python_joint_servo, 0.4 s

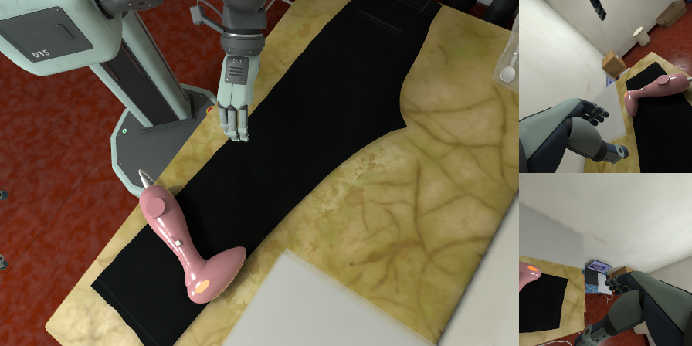R joints 150 -12 46 58 57 -44 -15, 562 21 382, 0 0 -100, 100 0 0, 81, tips 13 -10 103, 18 89 104, 3 90 105, -11 90 102. L joints 159 -1 -66 116 -72 -21 -36, 413 364 278, 10 -4 -99, -92 39 -11, 55, tips 13 -9 106, 18 -76 107, 3 -77 105, -10 -79 102. Torso joints 619. Camera 741 420 856, -35 -6 -93, 18 98 -13
right.servo_j([2.612, -0.214, 0.796, 1.011, 0.988, -0.764, -0.269])
right.gripper.move(0.081)
right.move_thumb(0.013, -0.010, 0.103)
right.move_index(0.018, 0.089, 0.104)
right.move_middle(0.003, 0.090, 0.105)
right.move_ring(-0.011, 0.090, 0.102)
left.servo_j([2.770, -0.019, -1.150, 2.020, -1.264, -0.359, -0.623])
left.gripper.move(0.055)
left.move_thumb(0.013, -0.009, 0.106)
left.move_index(0.018, -0.076, 0.107)
left.move_middle(0.003, -0.077, 0.105)
left.move_ring(-0.010, -0.079, 0.102)
torso.move(0.619)

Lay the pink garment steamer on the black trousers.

right.servo_j([2.611, -0.211, 0.801, 1.019, 0.988, -0.757, -0.265])
left.servo_j([2.623, 0.099, -0.858, 1.972, -1.228, -0.224, -0.826])
left.gripper.move(0.066)
left.move_thumb(0.012, 0.000, 0.104)
left.move_index(0.018, -0.079, 0.105)
left.move_middle(0.003, -0.079, 0.105)
torso.move(0.620)
